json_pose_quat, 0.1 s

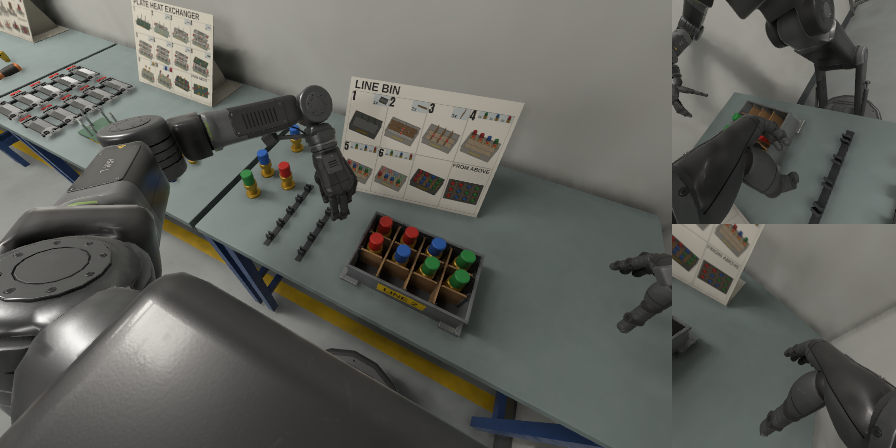R 425 -331 1025, 0 0 -100, 100 1 0, 96, tips 15 -12 123, 21 106 124, 4 106 125, -13 107 122, -28 104 102. L 393 226 970, -2 -2 -100, 56 83 -3, 41, tips 15 -19 124, 23 -75 125, 6 -75 125, -10 -41 65, -22 -39 58. Base. Head 28 56. Camera 54 33 1475, 49 26 -83, 47 -88 0
{"right": {"position": [0.425, -0.331, 1.025], "rotation": [0.002, -0.704, -0.710, -0.001], "gripper": 0.096, "thumb": [0.015, -0.012, 0.123], "index": [0.021, 0.106, 0.124], "middle": [0.004, 0.106, 0.125], "ring": [-0.013, 0.107, 0.122], "little": [-0.028, 0.104, 0.102]}, "left": {"position": [0.393, 0.226, 0.970], "rotation": [0.007, -0.292, -0.956, 0.014], "gripper": 0.041, "thumb": [0.015, -0.019, 0.124], "index": [0.023, -0.075, 0.125], "middle": [0.006, -0.075, 0.125], "ring": [-0.010, -0.041, 0.065], "little": [-0.022, -0.039, 0.058]}, "base": [0.000, 0.000, 0.000], "head": [0.488, 0.976]}

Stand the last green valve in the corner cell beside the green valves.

{"right": {"position": [0.425, -0.331, 1.026], "rotation": [0.001, -0.704, -0.710, -0.001]}, "left": {"position": [0.395, 0.285, 0.975], "rotation": [0.006, -0.233, -0.972, 0.010], "thumb": [0.015, -0.018, 0.124], "middle": [0.006, -0.075, 0.126], "little": [-0.022, -0.039, 0.059]}}
